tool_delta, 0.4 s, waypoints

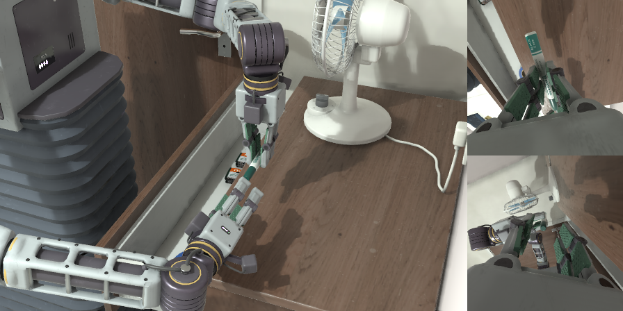R -5 721 897, 38 0 92, -53 82 22, 50. L 37 703 1025, 0 100 0, 93 0 -37, 15. Camera 1770, -1 57 82, 100 2 0

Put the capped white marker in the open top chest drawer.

R489492455500500500500 L500500500500500500486
